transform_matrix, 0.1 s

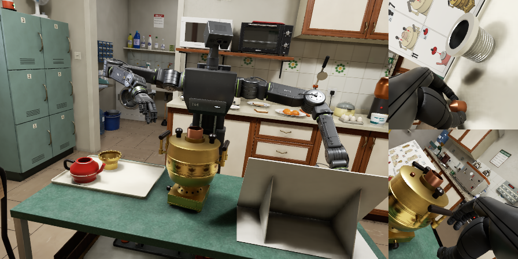R 483 -190 281, 29 24 -93, 71 59 37, 36, tips 13 15 105, 20 64 106, 5 64 105, -8 33 56, -18 33 50. L 458 602 19, 5 31 -95, -99 15 0, 8, tips 13 -24 105, 13 -54 106, 5 -36 62, -8 -34 55, -18 -33 50. Base. Camera 1371 96 532, -95 -12 -29, -15 99 8
right matrix: -0.639 0.714 0.287 0.483 0.769 0.594 0.235 -0.190 -0.003 0.371 -0.929 0.281; gripper: 0.036; thumb: 0.013 0.015 0.105; index: 0.020 0.064 0.106; middle: 0.005 0.064 0.105; ring: -0.008 0.033 0.056; little: -0.018 0.033 0.050
left matrix: -0.139 -0.989 0.046 0.458 -0.940 0.147 0.307 0.602 -0.310 -0.001 -0.951 0.019; gripper: 0.008; thumb: 0.013 -0.024 0.105; index: 0.013 -0.054 0.106; middle: 0.005 -0.036 0.062; ring: -0.008 -0.034 0.055; little: -0.018 -0.033 0.050
base: 0.000 0.000 0.000

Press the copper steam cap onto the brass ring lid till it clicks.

right matrix: -0.639 0.714 0.287 0.484 0.769 0.594 0.236 -0.190 -0.002 0.371 -0.929 0.281; index: 0.020 0.063 0.105; middle: 0.005 0.065 0.106; ring: -0.008 0.034 0.056
left matrix: -0.139 -0.989 0.046 0.459 -0.940 0.146 0.307 0.602 -0.311 -0.001 -0.950 0.019; gripper: 0.000; thumb: 0.014 -0.033 0.102; index: 0.015 -0.044 0.102; middle: 0.005 -0.036 0.060; ring: -0.008 -0.034 0.054
